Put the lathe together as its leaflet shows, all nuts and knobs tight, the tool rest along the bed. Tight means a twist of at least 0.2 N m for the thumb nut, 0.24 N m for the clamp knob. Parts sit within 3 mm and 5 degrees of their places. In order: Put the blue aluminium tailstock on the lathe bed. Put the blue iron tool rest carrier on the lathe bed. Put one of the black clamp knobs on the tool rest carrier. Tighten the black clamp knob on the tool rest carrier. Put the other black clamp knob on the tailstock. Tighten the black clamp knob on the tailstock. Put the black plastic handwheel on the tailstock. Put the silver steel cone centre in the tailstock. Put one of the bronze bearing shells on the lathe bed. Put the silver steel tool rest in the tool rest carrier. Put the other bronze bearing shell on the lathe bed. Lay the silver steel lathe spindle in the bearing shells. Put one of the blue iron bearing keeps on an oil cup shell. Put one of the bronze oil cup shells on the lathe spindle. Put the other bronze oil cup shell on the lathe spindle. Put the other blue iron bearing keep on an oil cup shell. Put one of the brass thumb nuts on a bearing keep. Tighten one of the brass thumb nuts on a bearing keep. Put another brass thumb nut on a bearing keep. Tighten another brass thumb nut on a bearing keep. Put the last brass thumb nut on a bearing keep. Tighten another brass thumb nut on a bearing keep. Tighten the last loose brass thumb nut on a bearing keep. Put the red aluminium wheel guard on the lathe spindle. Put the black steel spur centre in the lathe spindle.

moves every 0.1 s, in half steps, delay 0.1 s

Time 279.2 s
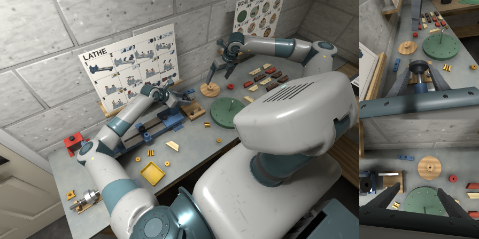C555 R558682449488598517590504543116e647615413 L514694422563564544558500418056e428659320

L494500492
L492498491
L492498491
L491496492
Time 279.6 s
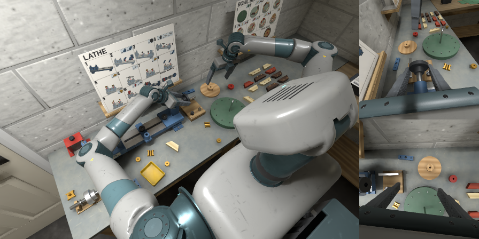C555 R558682449488598517590504543116e647615413 L513694422563564545558500418056e427659319

L492496491
L492496491
L494496492
L494496492
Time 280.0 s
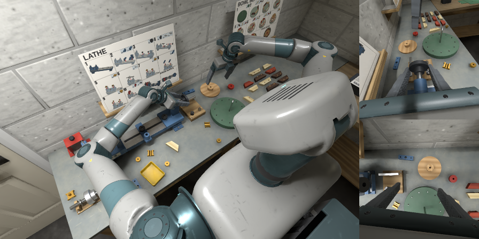C555 R558682449488598517590504543116e647615413 L512694421563564545558500418056e426659318

L492496491
L492498491
L492496491
L492496491
